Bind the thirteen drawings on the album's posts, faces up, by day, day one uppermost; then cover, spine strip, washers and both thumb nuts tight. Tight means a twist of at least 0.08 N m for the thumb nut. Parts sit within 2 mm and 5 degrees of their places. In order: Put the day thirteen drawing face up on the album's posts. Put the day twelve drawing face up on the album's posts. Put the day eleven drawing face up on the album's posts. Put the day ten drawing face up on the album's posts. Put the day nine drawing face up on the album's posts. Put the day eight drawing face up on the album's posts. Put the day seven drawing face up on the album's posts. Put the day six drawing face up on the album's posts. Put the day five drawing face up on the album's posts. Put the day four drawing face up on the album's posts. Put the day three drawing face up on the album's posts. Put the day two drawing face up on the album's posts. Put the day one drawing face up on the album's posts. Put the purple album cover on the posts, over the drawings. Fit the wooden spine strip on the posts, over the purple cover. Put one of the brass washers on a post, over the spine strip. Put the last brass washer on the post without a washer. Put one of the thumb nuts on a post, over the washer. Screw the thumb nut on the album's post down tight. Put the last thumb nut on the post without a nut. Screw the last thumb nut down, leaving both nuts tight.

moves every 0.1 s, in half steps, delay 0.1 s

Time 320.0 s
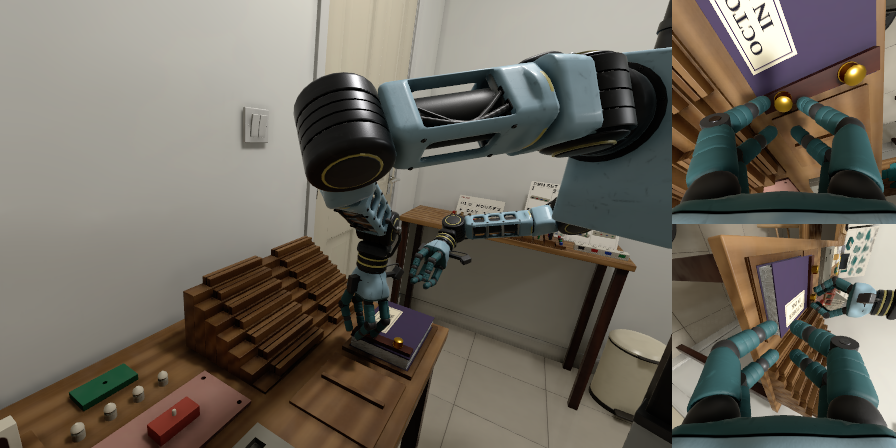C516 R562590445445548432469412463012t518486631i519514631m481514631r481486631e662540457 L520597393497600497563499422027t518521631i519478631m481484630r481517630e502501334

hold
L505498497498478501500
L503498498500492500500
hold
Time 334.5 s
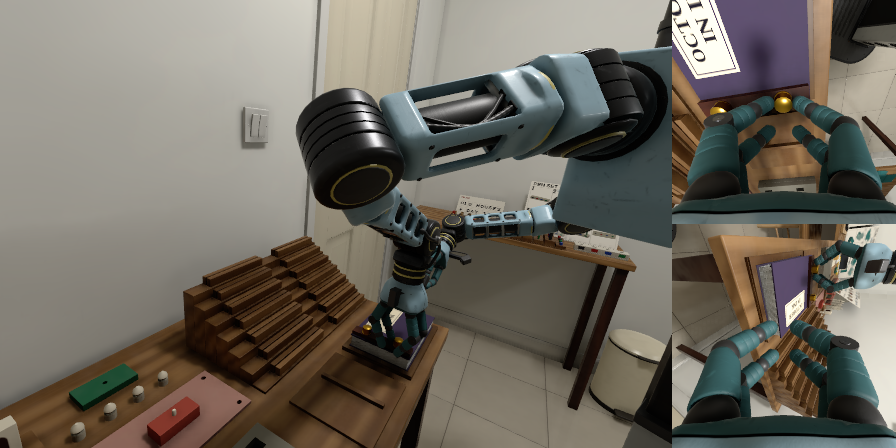C516 R562591445445548432469412463012t518486631i519514631m481514631r481486631e662540457 L536597384496600495576499435017t519516631i519482631m481483631r481517631e503505331

Lt499500500i500499500m500504500r500496500
Lm500504500r500496500
Lm500504500r500496500
Lm500504500r500496500
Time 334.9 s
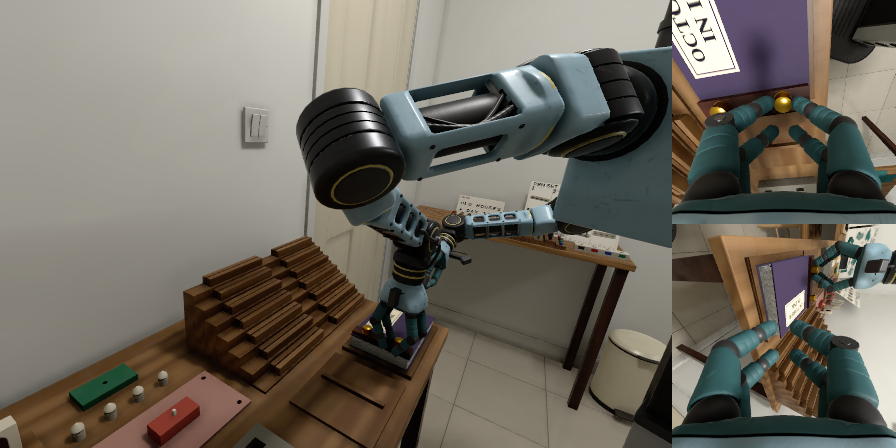C516 R562590445445548432469412463012t518486631i519514631m481514631r481486631e662540457 L536597384496600495576499435018t518516632i519482631m481487631r481513631e503505331

Li500501500m500504501r500496501
L502498499500502500500m500504500r500496500
L501500502500512500500m500505500r500495500
L498500504500526500500t501498499i500502499m500502499r500498499
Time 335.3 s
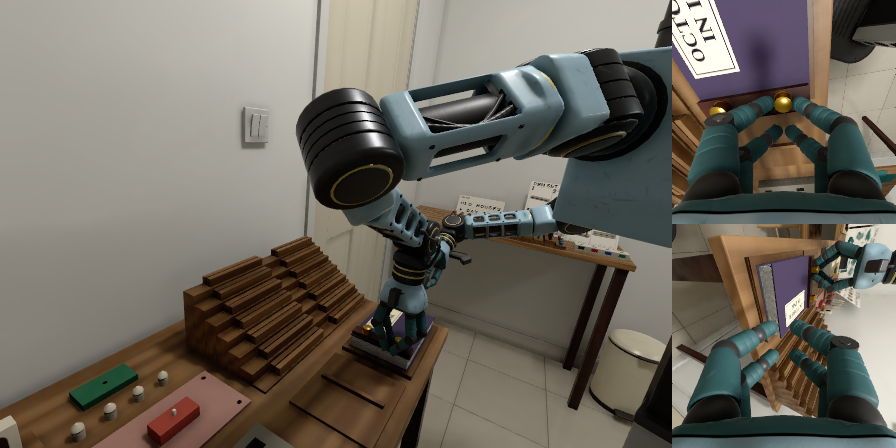C516 R562590445445548432469412463012t518486631i519514631m481514631r481486631e662540457 L536597384496600494575499434018t518516631i519482631m481492631r481508631e503505331

L497500506501538502500t501486494i500521491m500518490r500481490
L497500506501542502500t500474486i500537478m500533475r500466475
L497498506501544502500t500468479i500544467m500541463r500459463
L498498508500546500500
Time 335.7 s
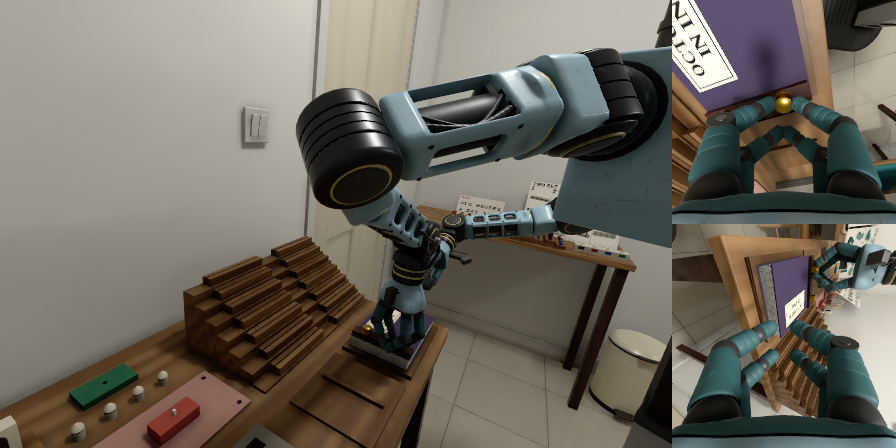C516 R562590445445548432469412463012t518486631i519514631m481514631r481486631e662540457 L535597384495600495562500422012t519514630i519486630m481495630r481505630e503505331

L498496508500546500500t500469481m500539465
L500496507500544500500r500461464
L500496504500532500500t499470481
hold
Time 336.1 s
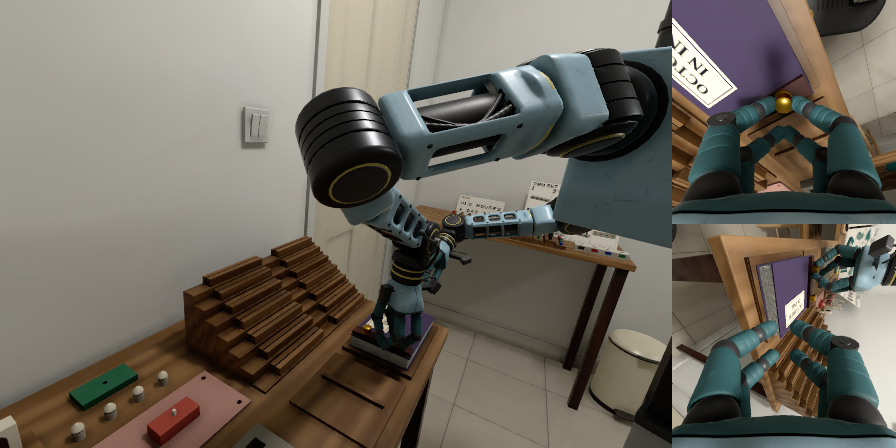C516 R562590445445548432469412463012t518486631i519514631m481514631r481486631e662540457 L534597385494600497542500409011t520513630i519486630m481495629r481505630e503504331

hold
L502498499500500500500
hold
hold
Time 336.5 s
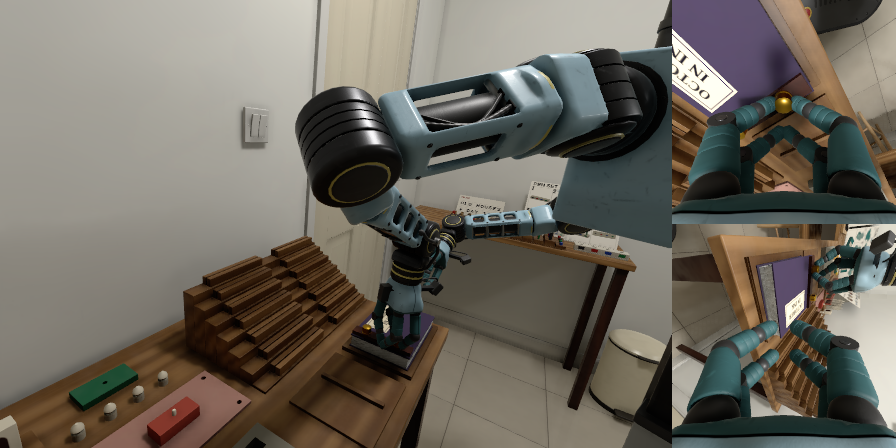C516 R562590445445548432469412463012t518486631i519514631m481514631r481486631e662540457 L534597385493600497538500407011t520513630i519486630m481495629r481505630e503504331

L503498501
hold
Lt499472484i501539472m500536469r500464469
Lt499487494i501520490m500519489r500481489
L503494501t500501500i500499500m500499500r500501500
L502482499t500503500i500497500m500497500r500503500
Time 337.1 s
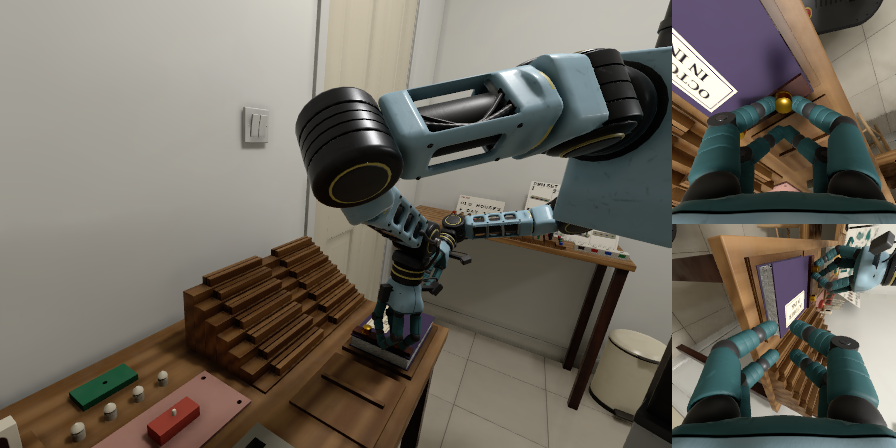C516 R562590445445548432469412463012t518486631i519514631m481514631r481486631e662540457 L534597385493600497539500408011t520513630i519486630m481495629r481505630e503504331

L501466497500500500500t500504500i500495500m500496500r500504500
L491448493500494500500t499507500i500492500m500487500r500513500
L478434487501486497500t499508501m500487501r500513501
L453434479502474496500t499503501i500497501m500489501r500512501
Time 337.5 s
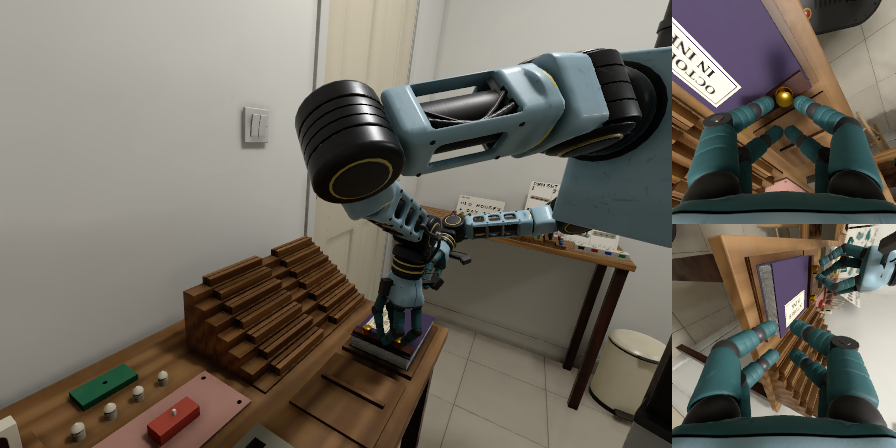C516 R562591445445548432469412463012t518486631i519514631m481514631r481486631e662540457 L534593385494600497539500408021t520518630i519481630m481490630r481510630e503503329

L428440468501464495500t500501501i500499501m500493501r500508501
L408448459503458494500t500512500i500488500m500484500r500516500
L396454457505454492500t500515500i500485500m500482500r500517500
L397458459506454494500
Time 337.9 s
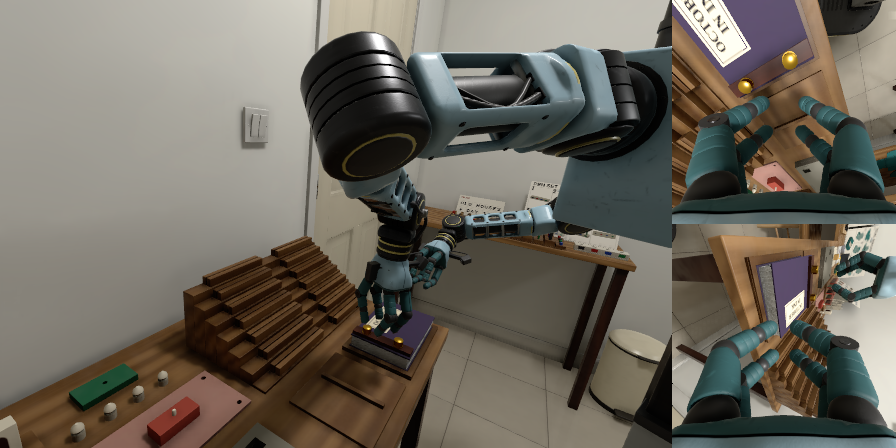C516 R562591445445548432469412463012t518486631i519514631m481514631r481486631e662540457 L525584381497600498553500415032t519524631i519476631m481477631r481523631e506495318

L404464464506456494500t500507500r500508500
L425472472504464495500
L449482481503474498500
L472490488i500499500
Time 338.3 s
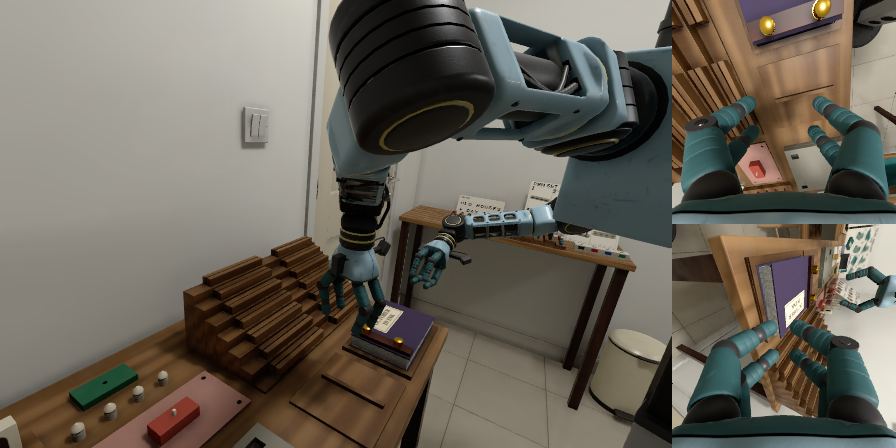C516 R562590445445548432469412463012t518486631i519514631m481514631r481486631e662540457 L510578376501600501571500430059t519538631i519463631m481463631r481537631e511489307

hold
hold
hold
hold
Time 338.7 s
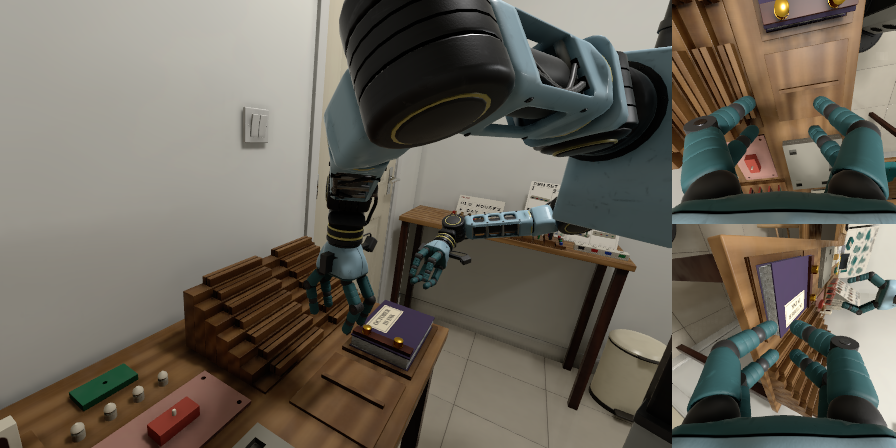C516 R562590445445548432469412463012t518486631i519514631m481514631r481486631e662540457 L506577374501600501575500434060t519538631i519462631m481462631r481537631e513488306

hold
hold
hold
hold
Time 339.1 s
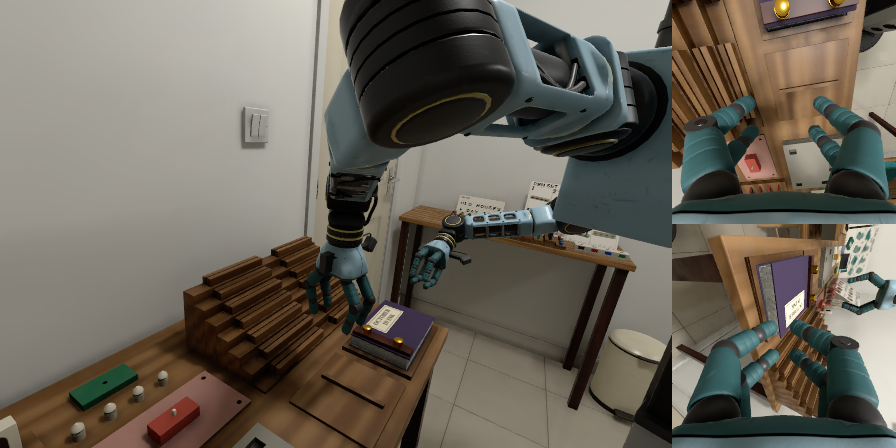C516 R562591445445548432469412463012t518486631i519514631m481514631r481486631e662540457 L506577374501600501576500434060t519538631i519462631m481462631r481537631e513488306

hold
hold
hold
hold
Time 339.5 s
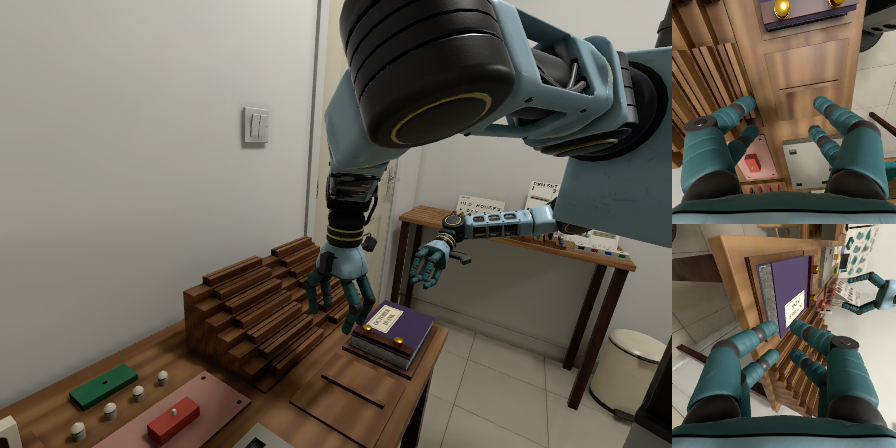C516 R562591445445548432469412463012t518486631i519514631m481514631r481486631e662540457 L506577374501600501576500434060t519538631i519462631m481462631r481537631e513488306

done
